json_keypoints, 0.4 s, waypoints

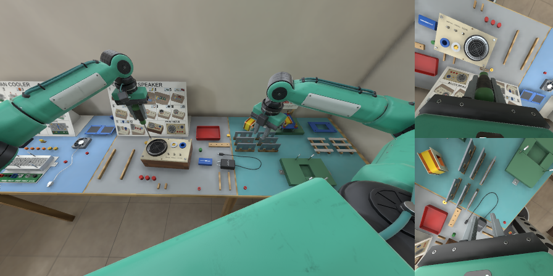R 424 -373 188, 0 0 -100, -94 -34 0, 30. L 660 83 229, -2 2 -100, 23 97 1, 29. Base. Head -20 49. Camera 129 -29 614, 62 -23 -75, -34 -94 0
{"right": {"points": [424.8, -373.7, 308.0, 447.7, -364.8, 187.9, 400.7, -381.8, 188.1]}, "left": {"points": [662.6, 81.4, 348.8, 665.2, 107.0, 229.1, 654.1, 59.5, 228.6]}, "base": [0.0, 0.0, 0.000], "head": [-0.351, 0.849]}

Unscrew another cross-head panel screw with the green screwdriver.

{"right": {"points": [424.8, -373.8, 307.9, 447.7, -364.9, 187.9, 400.7, -381.9, 188.0]}, "left": {"points": [662.3, 81.5, 340.2, 656.9, 91.4, 220.3, 660.6, 71.7, 220.2]}, "base": [0.0, -0.3, 0.000], "head": [-0.352, 0.849]}
